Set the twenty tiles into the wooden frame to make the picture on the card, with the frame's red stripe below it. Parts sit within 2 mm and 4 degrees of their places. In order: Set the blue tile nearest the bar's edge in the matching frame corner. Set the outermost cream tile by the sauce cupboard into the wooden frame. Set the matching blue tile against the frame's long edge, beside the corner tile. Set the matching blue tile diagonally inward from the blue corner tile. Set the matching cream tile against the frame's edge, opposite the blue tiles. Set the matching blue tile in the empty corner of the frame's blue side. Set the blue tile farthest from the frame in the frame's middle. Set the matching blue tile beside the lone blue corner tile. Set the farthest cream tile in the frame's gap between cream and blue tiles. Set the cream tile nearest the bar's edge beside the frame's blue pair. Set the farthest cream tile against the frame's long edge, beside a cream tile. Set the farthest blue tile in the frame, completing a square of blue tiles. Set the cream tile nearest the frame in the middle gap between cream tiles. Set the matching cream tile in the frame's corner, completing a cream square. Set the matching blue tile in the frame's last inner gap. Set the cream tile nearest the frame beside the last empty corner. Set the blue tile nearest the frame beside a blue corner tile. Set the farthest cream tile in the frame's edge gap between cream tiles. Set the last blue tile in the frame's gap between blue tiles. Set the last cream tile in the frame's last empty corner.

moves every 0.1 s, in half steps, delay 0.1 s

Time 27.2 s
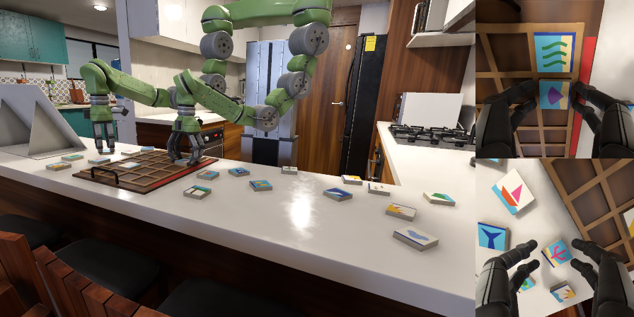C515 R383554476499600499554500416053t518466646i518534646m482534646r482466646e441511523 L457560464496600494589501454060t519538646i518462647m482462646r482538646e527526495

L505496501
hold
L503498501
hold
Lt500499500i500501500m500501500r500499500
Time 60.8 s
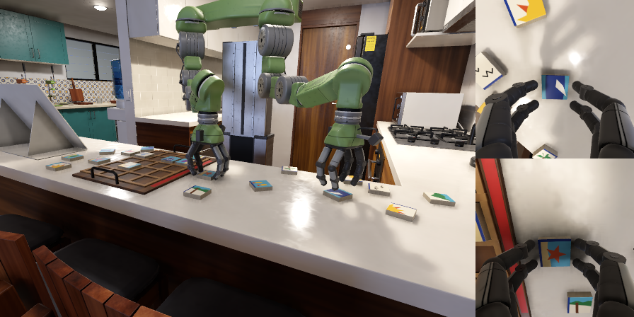C515 R480563439499600499590500456061t518462647i518538647m482538646r482462646e461511514 L568556407501600499414501450053t519535647i518465646m482466647r482534647e548500481

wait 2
Rt500505500i500495500m500495500r500505500
hold
Rt500505500i500495500m500495500r500505500
Rt500505500i500494500m500495500r500505500
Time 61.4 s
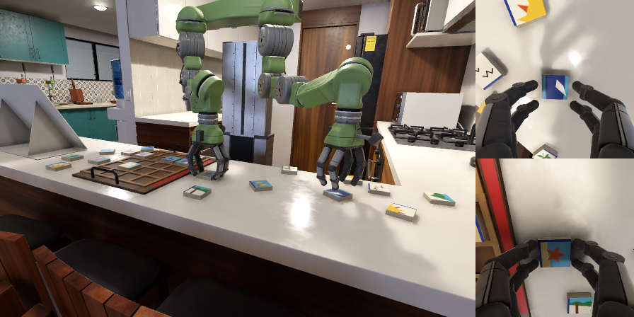C515 R480563439499600499590500456053t518466647i518535647m482534647r482466647e461511514 L568556407501600500414501450053t519535647i518465646m482466647r482534647e548500481

Rt500502500i500498500m500499500r500501500
Rt500504499i500494499m500495499r500505499
Rt500507498i500489497m500489498r500511498
Rt500510497i500485496m500486497r500514497
Rt500509498i500486497
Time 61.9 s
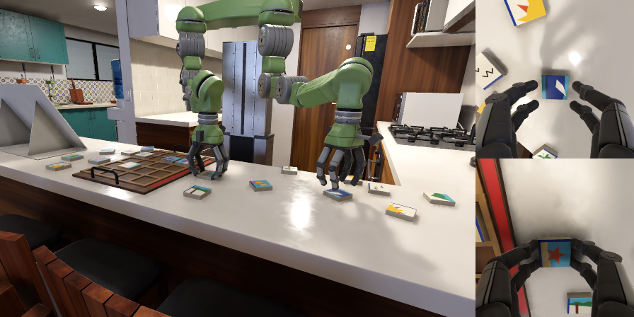C515 R480563439499600499590500456047t518468646i518532647m482532646r482468646e461511514 L568556407501600500414501450053t519535647i518465646m482466647r482534647e548500481

Ri500487497
R499492503
R499482503
R497468502500494500500
R491456501500484500500
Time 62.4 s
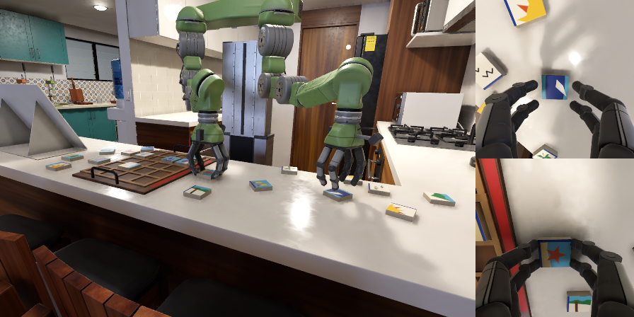C515 R480561439499600498590500456047t518468646i518532646m482532646r482468646e461510513 L568556407501600500414501450053t519535647i518465646m482466647r482534647e548500481

R482456497500464500500
R470472493500442500500
R462488488500424500500
R456496485500414500500
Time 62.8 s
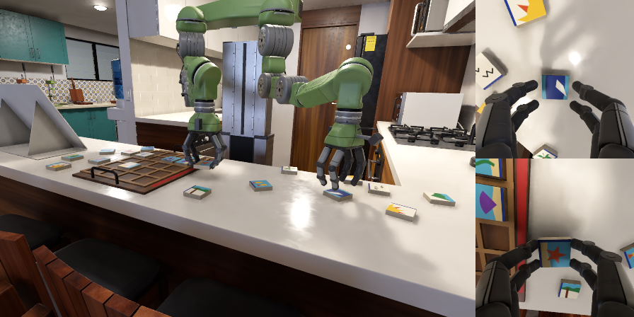C515 R475554437500600498599500486047t518468646i518532646m482532646r482468646e459506512 L568556407501600500414501450053t519535647i518465646m482466647r482534647e548500481

R456498485500410500500
R456498485501410502500
R459498487501410502500
R458496488500410500500
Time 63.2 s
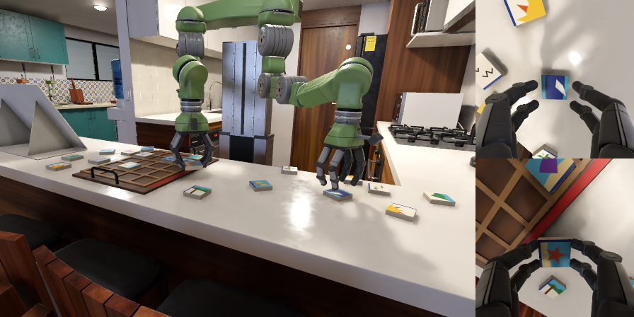C515 R467554433500600499588500547047t518468646i518532646m482532646r482468646e455502509 L567556407501600500414501450053t519535647i518465646m482466647r482534647e548500481

R458496488499410498500
R456498489498412501500
R458498488498412501500
R458498488500410500500
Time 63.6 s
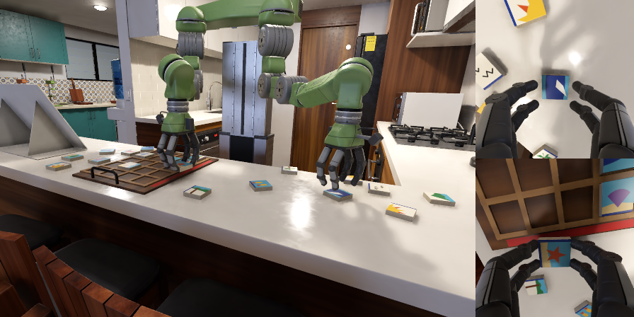C515 R458554431501600499543500590047t518468646i518532646m482532646r482468646e452498507 L568556407501600499414501450053t519535647i518465646m482466647r482534647e548500481

R458498485498410501500
R457496486497410499500
R457496486496410500500
R457498486495410499500
